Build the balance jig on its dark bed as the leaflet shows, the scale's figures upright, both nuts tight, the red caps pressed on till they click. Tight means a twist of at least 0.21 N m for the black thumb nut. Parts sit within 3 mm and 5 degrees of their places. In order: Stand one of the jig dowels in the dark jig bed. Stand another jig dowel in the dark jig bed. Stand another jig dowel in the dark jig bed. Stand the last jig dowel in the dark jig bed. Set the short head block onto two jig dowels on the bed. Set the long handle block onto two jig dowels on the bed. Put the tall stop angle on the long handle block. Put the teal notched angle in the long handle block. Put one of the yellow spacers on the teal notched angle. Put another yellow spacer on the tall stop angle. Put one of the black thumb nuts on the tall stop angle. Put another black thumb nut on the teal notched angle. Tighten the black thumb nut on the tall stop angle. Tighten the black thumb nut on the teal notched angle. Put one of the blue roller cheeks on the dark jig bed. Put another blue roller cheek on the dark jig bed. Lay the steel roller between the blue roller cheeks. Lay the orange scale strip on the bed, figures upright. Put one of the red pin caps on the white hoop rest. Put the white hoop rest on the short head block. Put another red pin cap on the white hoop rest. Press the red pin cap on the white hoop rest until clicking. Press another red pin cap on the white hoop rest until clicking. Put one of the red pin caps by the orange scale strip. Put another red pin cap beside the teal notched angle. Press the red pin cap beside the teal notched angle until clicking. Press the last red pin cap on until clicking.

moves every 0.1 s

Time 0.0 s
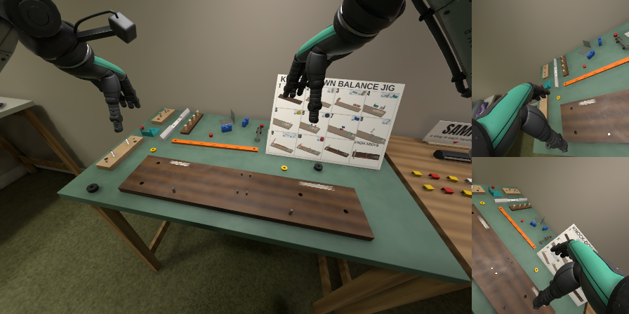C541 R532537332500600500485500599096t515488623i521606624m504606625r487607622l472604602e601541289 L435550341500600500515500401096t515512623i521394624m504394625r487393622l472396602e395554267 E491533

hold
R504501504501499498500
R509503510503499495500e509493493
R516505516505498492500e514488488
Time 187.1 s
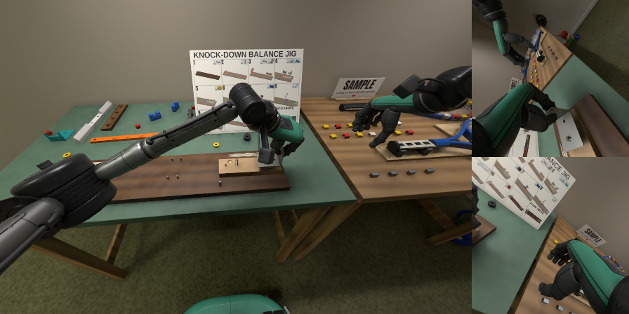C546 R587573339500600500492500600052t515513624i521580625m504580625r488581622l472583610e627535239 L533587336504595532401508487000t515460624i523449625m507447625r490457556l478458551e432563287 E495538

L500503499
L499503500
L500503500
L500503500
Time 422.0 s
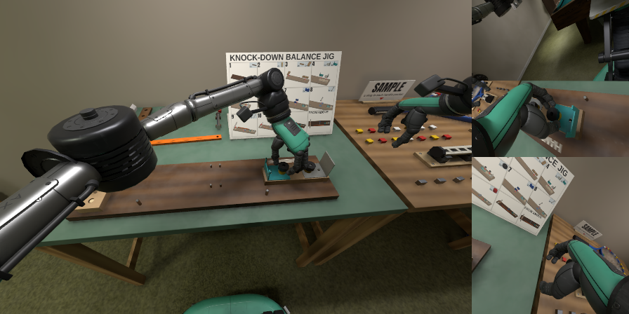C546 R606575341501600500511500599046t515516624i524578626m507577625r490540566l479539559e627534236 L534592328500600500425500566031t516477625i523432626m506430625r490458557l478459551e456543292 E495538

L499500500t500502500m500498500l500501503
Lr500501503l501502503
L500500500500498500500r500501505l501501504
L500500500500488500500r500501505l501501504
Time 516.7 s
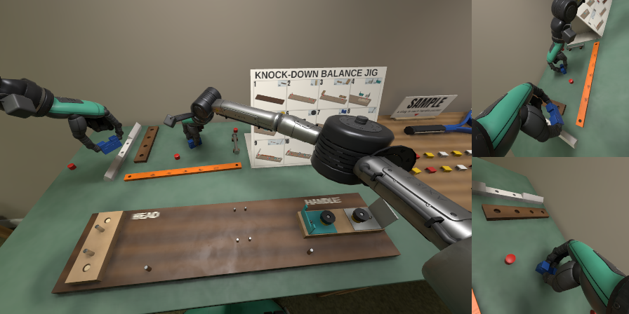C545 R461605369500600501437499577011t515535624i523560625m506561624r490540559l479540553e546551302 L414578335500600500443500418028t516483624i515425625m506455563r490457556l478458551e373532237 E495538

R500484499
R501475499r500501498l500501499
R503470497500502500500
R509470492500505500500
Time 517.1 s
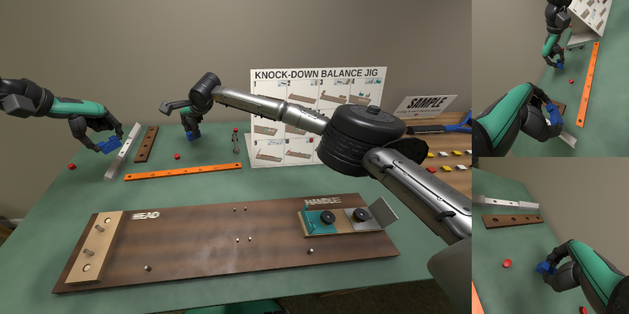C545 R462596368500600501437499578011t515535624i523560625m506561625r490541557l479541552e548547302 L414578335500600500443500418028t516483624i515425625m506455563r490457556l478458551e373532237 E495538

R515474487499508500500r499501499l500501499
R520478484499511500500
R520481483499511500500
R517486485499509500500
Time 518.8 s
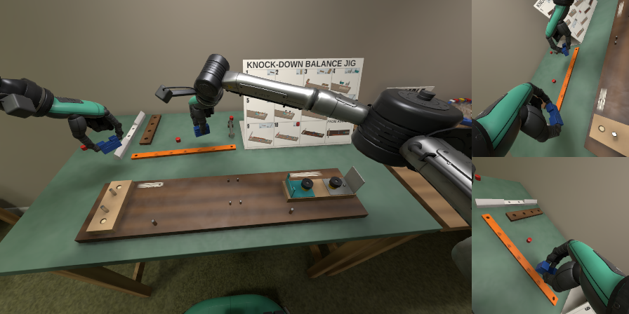C545 R472584360500600501454499589011t515535624i523560625m506561625r490542556l478542551e562541304 L414577335500600500443500418028t514483624i515426625m506455563r490457556l478458551e373532238 E495538

B455495500
B467496500
B483498500
hold
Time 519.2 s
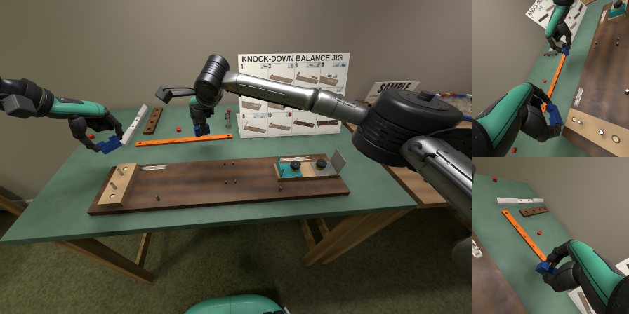C545 R472583360499600501454499589011t515535624i523560625m506561625r490542556l478542551e561541305 L414577336500600501443501418028t514483624i515426625m506455563r490457556l478458551e373532239 E495538

hold
hold
hold
R501497497500500500500
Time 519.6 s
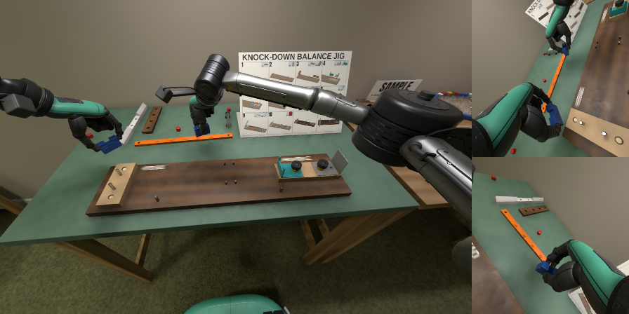C546 R472584360500600500454499589011t515535624i523560625m506561625r490542556l478542551e562541302 L414578335500600500443500418028t514483624i515426625m506455563r490457556l478458551e373532236 E495538

Lt502487498i501512498
hold
R499501501
hold
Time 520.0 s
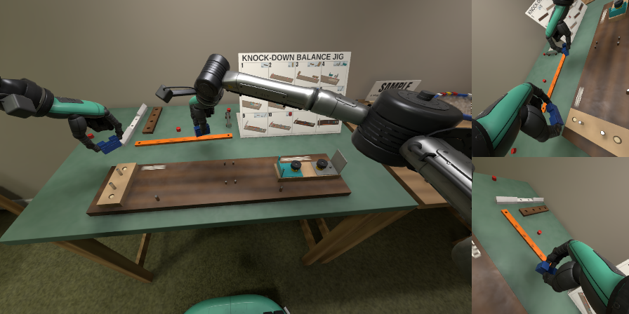C545 R472584360500600500454500589011t515535624i523560625m506561625r490542556l478542551e562541303 L414578335500600500443500418028t515483624i515425625m506455563r490457556l478458551e373532237 E495538

hold
R506500494500503500500 L508501497500504500500
R512502488500507500500 L517503495500508500500
R518503484500510500500 L525504493500511500500
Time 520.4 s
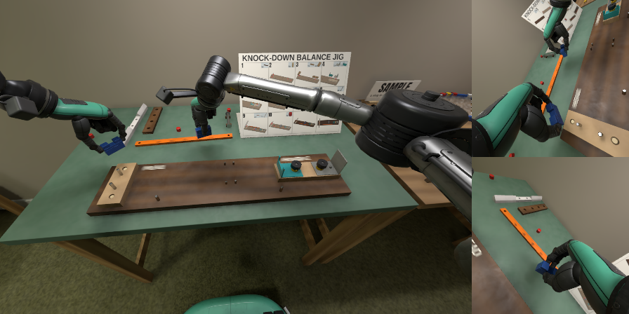C545 R474585358500600500458500591011t515535624i523560625m506561625r490542556l478542551e564541303 L417578334500600500439500421028t515483624i515425625m506455563r490457556l478458551e373532238 E495538

R521504481500512500500 L530504492500513500500
R524504479500514500500 L533505491500515500500
R525504477500515499500 L534505490500516500500
R525505476499514499500 L534505490500517500500
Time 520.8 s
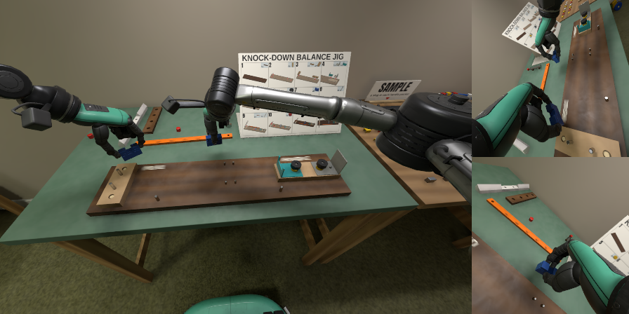C545 R484586349500600501476499597011t515535624i523560625m506561625r490542556l478542551e573541301 L430581331500600500423500436028t515483624i515425625m506455563r490457556l478458551e374532242 E495538

R524507477499513499500 L533505491500517499500
R520513483499509499500 L530506492500515499500e505497514
R515517488500505500500 L527504493500512500500
R510517492 L521503494500510500500
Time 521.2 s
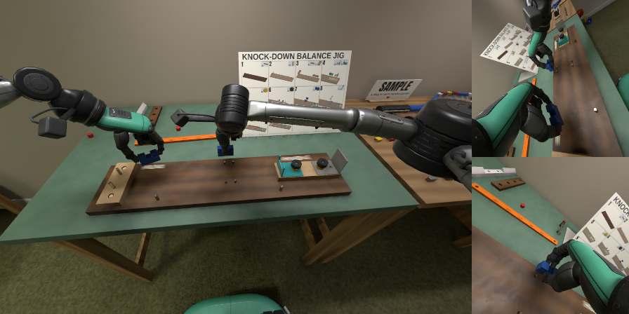C546 R492591341500600501490499599011t515535624i523560625m506561625r490542556l478542551e579543299 L443582327500600500411500454028t515483624i515425625m506455563r490457556l478458551e377531247 E495538

R506512495 L515502495500507499500
R503508497499500499500 L508501497500504499500
hold
hold
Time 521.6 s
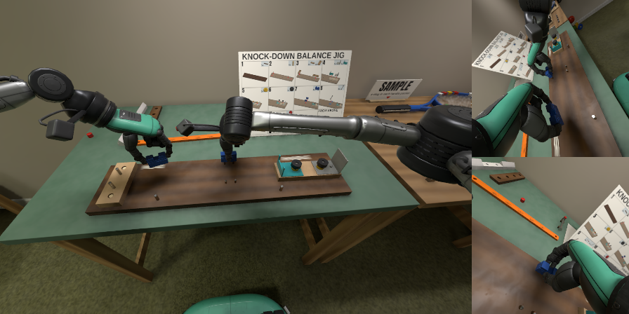C546 R494594340500600500490500600011t515535624i523560625m506561625r490542556l478542551e581544298 L448583326500600500408500460028t515483624i515425625m506455563r490457556l478458551e377531250 E495538

hold
hold
R500500501501500500500t502516495i499490496r500501500
R500502501
R500503500501501500500 Lt500487498
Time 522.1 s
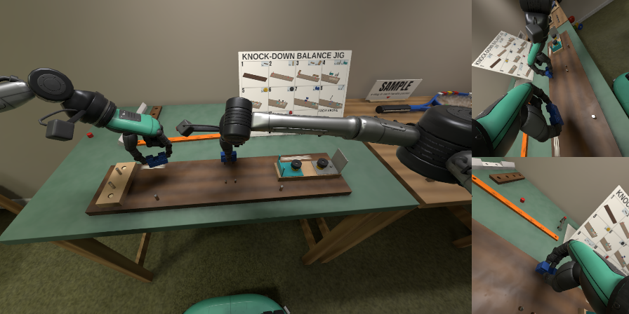C546 R494595340500600501490499600011t515534624i524560625m506560625r490543556l478542551e581545298 L447583326501600500408501460028t515483624i515425625m506455563r490457556l478458551e377531249 E495538

R500502500
R500502500502500500500
hold
hold
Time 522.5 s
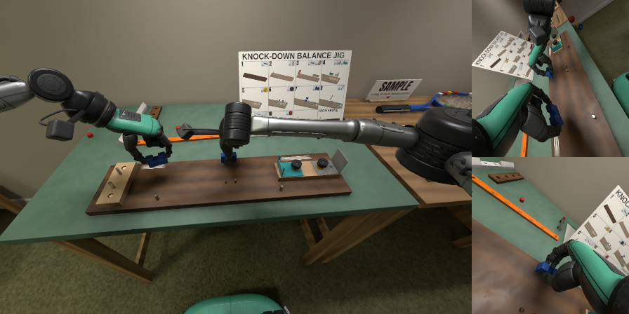C546 R494596340500600503491497600011t515534624i524559625m506560625r490543556l478542551e581545298 L447583326501600500408501460028t515483624i515425625m506455563r490457556l478458551e378531249 E495538

R500500500t503517494i498492497
hold
hold
hold
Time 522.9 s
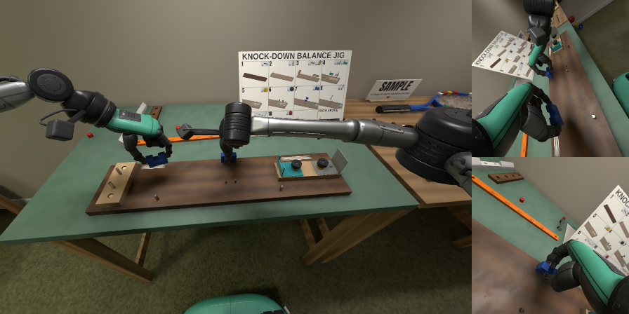C546 R494596340500600503491497600011t516534624i523560625m506560624r490543556l478542551e581545298 L447583326501600500408501460028t515483624i515425625m506455563r490457556l478458551e377531249 E495538

R500500500
R500501500
R501502500
R501502500
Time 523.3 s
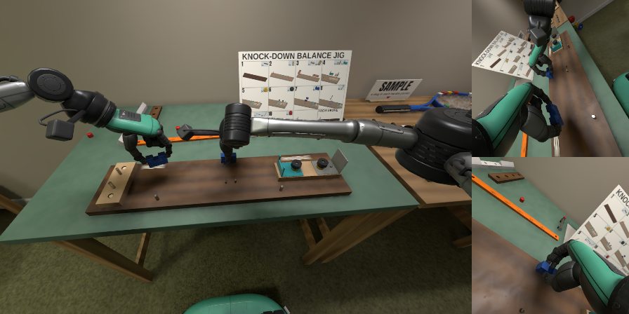C546 R494596340500600503491497600011t516534624i523560625m506560624r490543556l478542551e581545298 L447583326501600500408501460028t515483624i515425625m506455563r490457556l478458551e378531249 E495538

R500502500
R500502500
R500502500
R500501500
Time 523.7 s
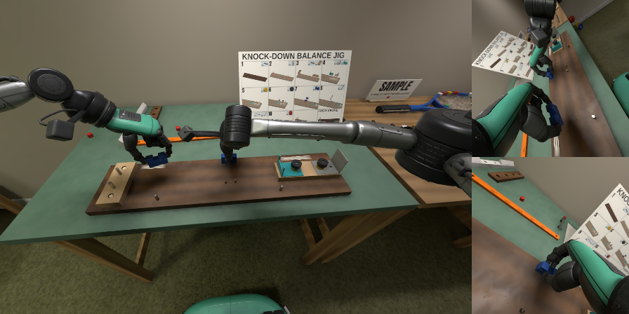C546 R494597340500600503491497600011t516534624i523560625m506560624r490543556l478542551e581546298 L447583326501600500408501460028t515483624i515425625m506455563r490457556l478458551e377531249 E495538

hold
hold
R500501500
hold
R500503500
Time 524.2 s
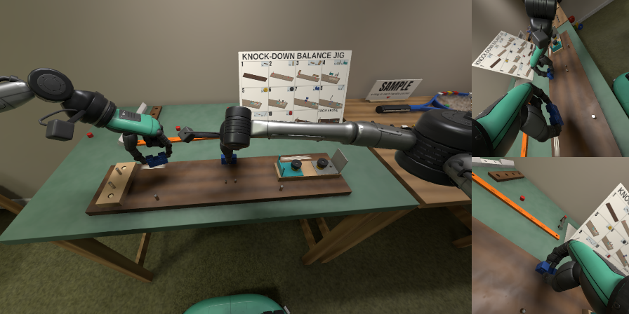C546 R494598340500600503491497600011t516534624i523560625m506560624r490543556l478542551e581546298 L447583326501600500408501460028t515483624i515425625m506455563r490457556l478458551e377531249 E495538

R500503500
R500504500
R500503500
R500503499
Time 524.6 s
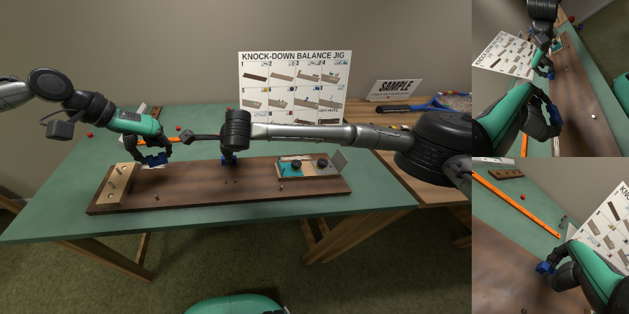C546 R494599340500600503491497600011t516534624i523560625m506560624r490543556l478542551e581547298 L447583326501600500408501460028t515483624i515425625m506455563r490457556l478458551e377531249 E495538

hold
Rt501517494i499491497
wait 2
Rt501509497i500495498m500496498
Rt501500500i499500500m500499500
Rt500499500i500501500m500501500
Rt500498500i499502500m500502500
R500501500t500498500i500502500m500502500
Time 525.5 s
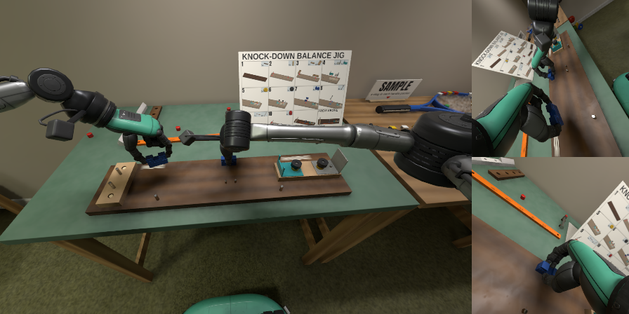C546 R494600340500600503491497600014t516532624i523561625m506561625r490543556l478542551e581547298 L447583326501600500408501460028t515483624i515425625m506455563r490457556l478458551e377531249 E495538

Rt500498500i500503500m500503500
R500500500t500494500i500506500m500506500r500499504l501498502
Rt500494500i501505500l500499502
Rr500498507l501498505
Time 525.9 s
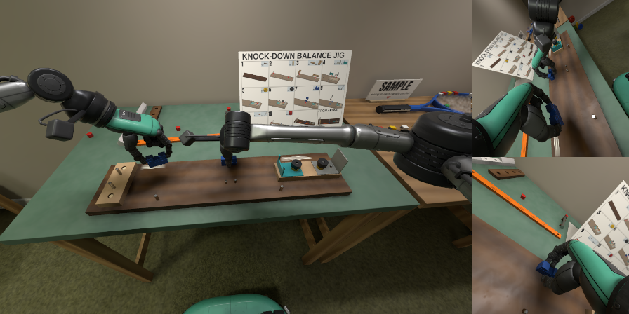C546 R494600340500600503491497600025t515527624i523567625m506567625r490542559l478541552e581547298 L447583326501600500408501460028t515483624i515425625m506455563r490457556l478458551e377531249 E495538

Rl500499503
Ri500501500r500500503l501498504
Rr500500502l501499503
Rr500500502
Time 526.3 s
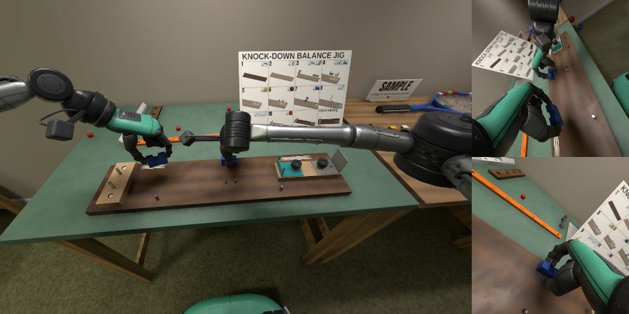C546 R494600340500600503491497600028t515525624i524569625m507568625r490541564l479539557e581547298 L447583326501600500408501460028t515483624i515425625m506455563r490457556l478458551e377531249 E495538

Rl500500502
Rr500500502
Rr500499501l500500501
hold
R500497500
R500492500
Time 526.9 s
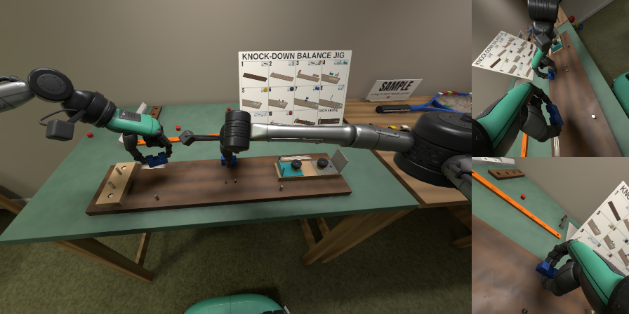C546 R494599340500600503491497600028t515525624i524569625m507568625r490540566l479539559e581547298 L447583326501600500408501460028t515483624i515425625m506455563r490457556l478458551e377531249 E495538

R501486500
R501481500
R501479500
R501478500
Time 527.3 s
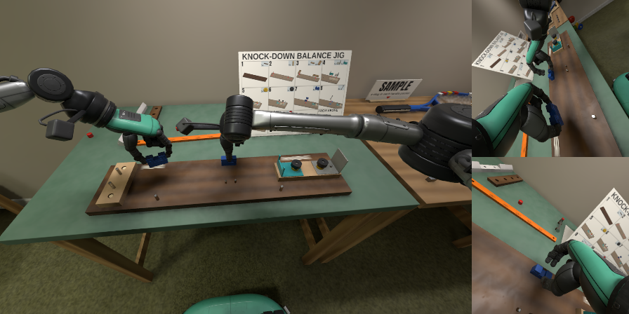C546 R494592341500600503491497600028t515525624i524569625m507568625r490540566l479539559e581544298 L447583326501600500408501460028t515483624i515425625m506455563r490457556l478458551e377531249 E495538

R501480500
R500486500
R500491500
hold
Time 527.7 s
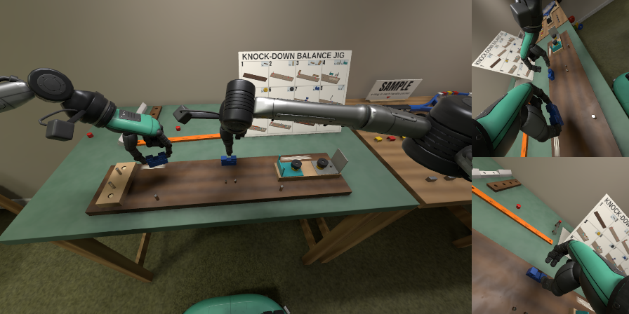C546 R494586341500600503491497600028t515525624i524569625m507568625r490540566l479539559e581541298 L447583326501600500408501460028t515483624i515425625m506455563r490457556l478458551e377531249 E495538

hold
hold
R505498498 L506500499500501500500
R511494497500499500500t500499500m500501500 L512501498500503500500
R517491496499497501500 L519502497500505500500
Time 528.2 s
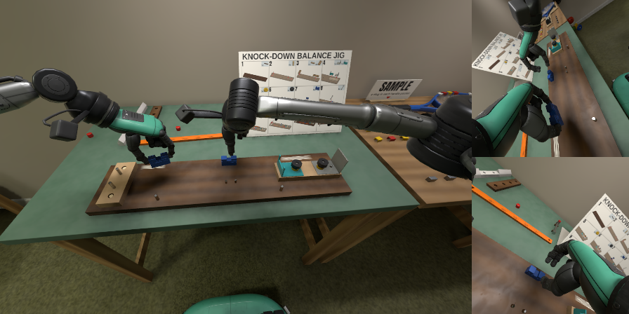C546 R497585340500600503490497599028t515525624i524569625m507568625r490540566l479539559e584540297 L450583326501600500408501462028t515483624i515425625m506455563r490457556l478458551e378531251 E495538

R520490495499496500500i500501500 L523502496500506500500
R522490494499496500500 L525502496501507500500
R523489494499496500500 L525501496501507500500
R524491494498496500500 L525501495501507500500
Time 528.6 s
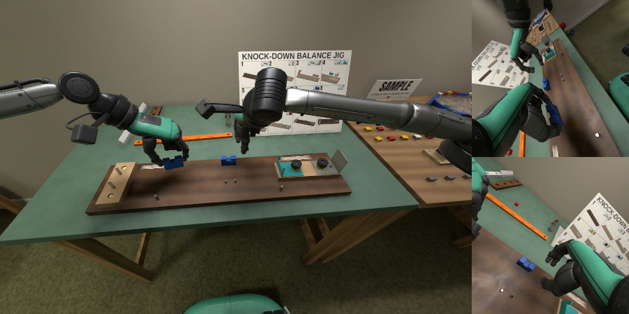C546 R505581338500600502485498599030t515524624i524570625m507569625r490540566l479539559e593539292 L460584324500600501404501471028t515483624i515425625m506455563r490457556l478458551e381531256 E495538

R525493494499497500500 L526502495500507500500
R526496495499497500500 L526503496500507499500e511497515
R526499495499497500500 L526502496500506499500
R526500494500498500500 L526501496501506500500
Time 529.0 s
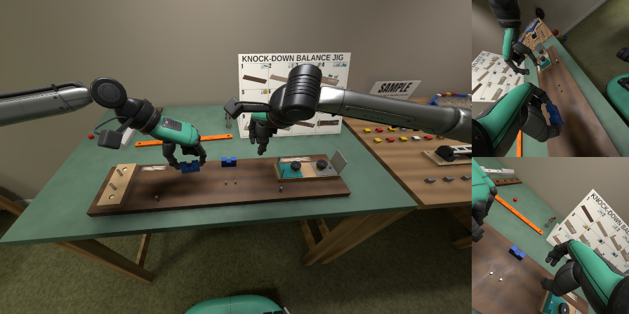C545 R515580336500600500480500598030t515524624i524570625m507569625r490540566l479539559e603538285 L469586323501600501402501480028t515483624i515425625m506455563r490457556l478458551e385531263 E495538

R526503494500498499500 L526504495501507500500
R526501495500497500500 L526502497501506499500
R526501495 L525503498500504499500
R527500495500498500500 L525503498500502500500
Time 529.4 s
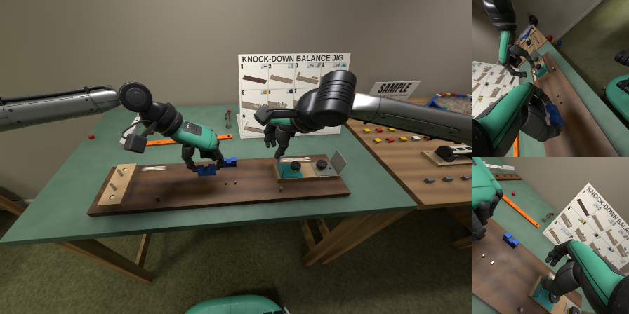C545 R527581334500600501477499597030t515524624i524570625m507569625r490540566l479539559e612539275 L482588322501600501401502489028t515483624i515425625m506455563r490457556l478458551e391532270 E495538

R526500495500497500500 L526504498e515497515
R526501495500497500500 L526505499500501500500e516496515
R526501495500498500500 L524506500
R523500496500498500500 L520507501
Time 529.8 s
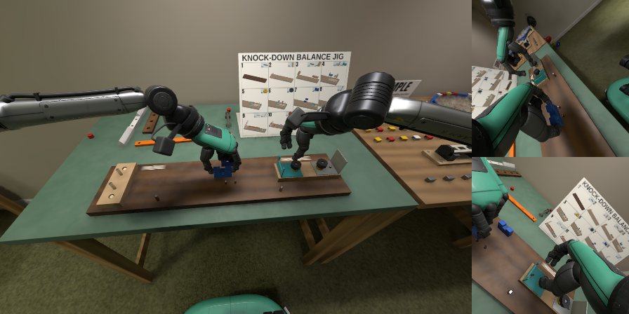C545 R537581332499600501473499596030t515524624i524570625m507569625r490540566l479539559e619538264 L491589321501600501400501491028t515483624i515425625m506455563r490457556l478458551e398531276 E495538

R520501496 L515510500
R516501497499499500500 L507511500
R511500498499499500500 L502510500
R506500499 L499506500
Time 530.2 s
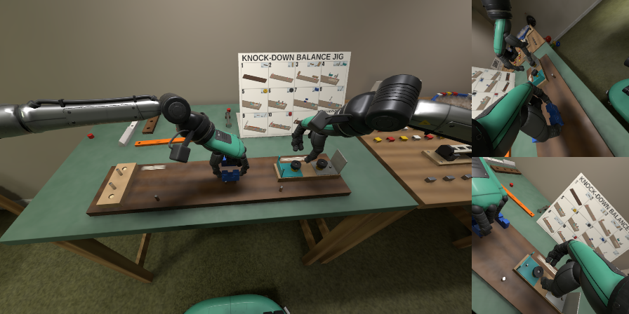C545 R545581330499600500471500596030t515524624i524570625m507569625r490540566l479539559e623537257 L496594321501600501400501490028t515483624i515425625m506455563r490457556l478458551e401533279 E495538

hold
hold
hold
L500501500
L500502500501499500500
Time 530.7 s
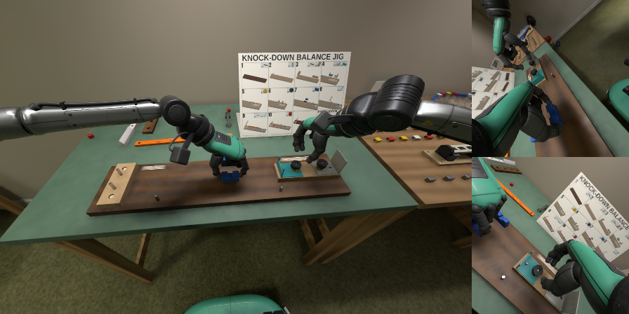C545 R546581330499600500471500596030t515524624i524570625m507569625r490540566l479539559e623537257 L496594321501600501400501490028t515483624i515425625m506455563r490457556l478458551e400533279 E495538

L500503500501499501500
L500502500
R500499499 L501502500
hold
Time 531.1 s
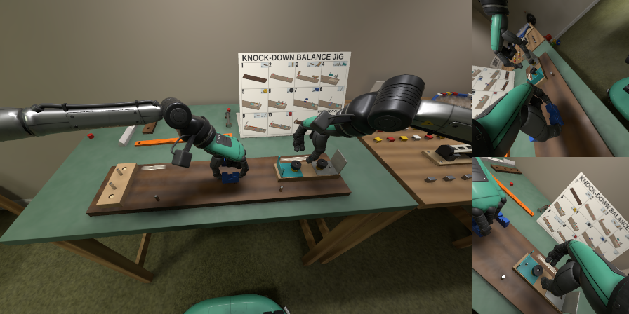C545 R546581330499600500471500596030t515524624i524570625m507569625r490540566l479539559e623537257 L496596321500600502401501490028t515483624i515425625m506455563r490457556l478458551e401533279 E495538

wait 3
L500499500
hold
hold
L500500499
L500501500500499500500
L500502500
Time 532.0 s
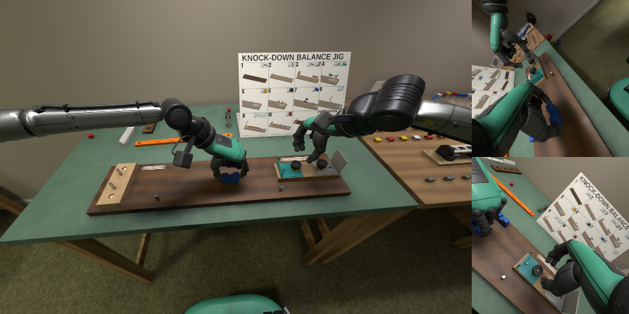C545 R546581330499600500471500596030t515524624i524570625m507569625r490540566l479539559e623537256 L496596321500600502401501489028t515483624i515425625m506455563r490457556l478458551e401533279 E495538

L500503500
hold
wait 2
L500500500
L500501500
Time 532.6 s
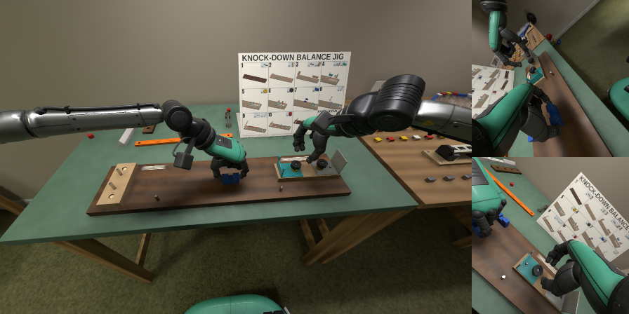C545 R546581330499600500471500596030t515524624i524570625m507569625r490540566l479539559e623537256 L496597322500600502401501489028t515483624i515425625m506455563r490457556l478458551e401533279 E495538

L500503499
L500504499
L500504500
L500504500
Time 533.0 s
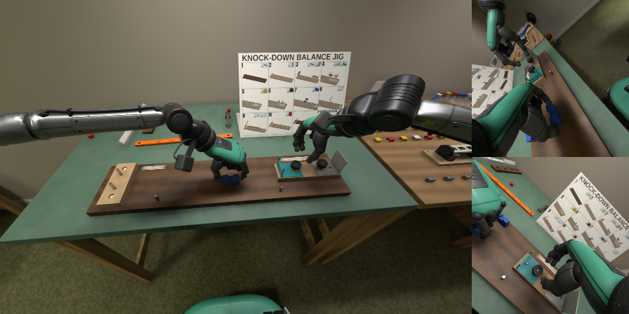C545 R546581330499600500471500596030t515524624i524570625m507569625r490540566l479539559e623537256 L497598321500600502401501489028t515483624i515425625m506455563r490457556l478458551e401534279 E495538

hold
L500502499
hold
hold
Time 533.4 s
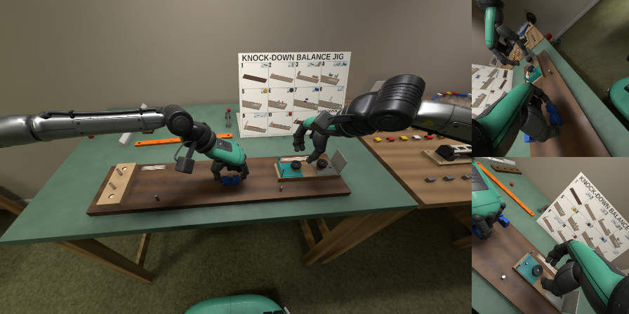C545 R546581330499600500471500596030t515524624i524570625m507569625r490540566l479539559e623537256 L497599321500600502401501489028t515483624i515425625m506455563r490457556l478458551e401535279 E495538

hold
Lt501494499i501506499
Lt501500500i500501500
Lt500501500i500499500
Lt500502500i500498500
Lt500502500i500498500
Lt500503500i500498500
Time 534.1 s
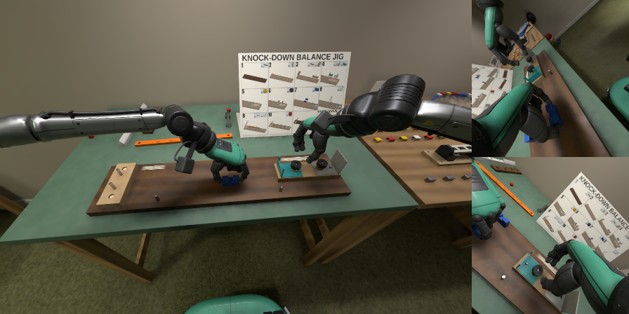C545 R546581330499600500471500596030t515524624i524570625m507569625r490540566l479539559e623537256 L497599321500600502401501489031t514486624i515423625m506455563r490457556l478458551e401535279 E495538

Lt500506500i500493500m500501504r500500503l500501501
Lm500501506r500501504l500502505
Lr500502507l500501504
Lm500500506l500501503
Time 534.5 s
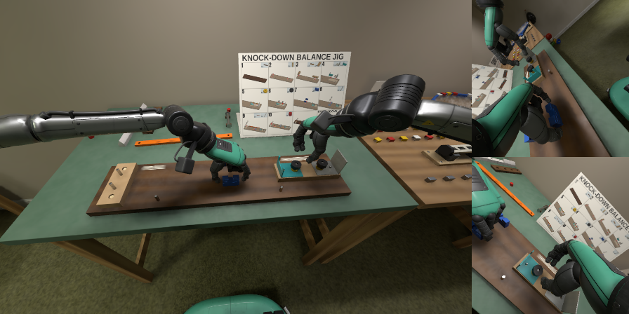C545 R546581330499600500471500596030t515524624i524570625m507569625r490540566l479539559e623537256 L497599321500600502401501489039t514491624i515416625m506456568r490459560l478460555e401535279 E495538

Lm500500506r500499503l500500502
Lr500500502
Lm500500503r500500502l501500502
hold
